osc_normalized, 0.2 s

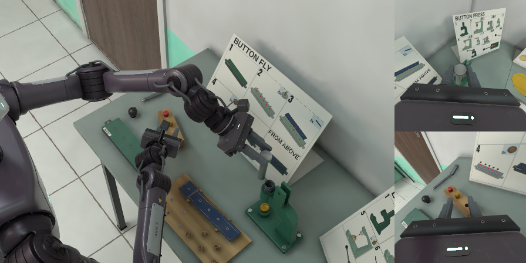R 544 164 93, 58 66 -47, 70 -70 -11, 36. L 662 -159 300, 54 -62 -57, -75 -66 2, 31. Base. Camera 165 -725 1388, 28 52 -80, 88 -47 0

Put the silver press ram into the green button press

[-0.008, 0.045, -0.040, -0.112, -0.059, 0.099, 0.34, 0.003, -0.025, 0.007, 0.013, -0.015, -0.015, 0.99, 0.000, 0.000, 0.000]
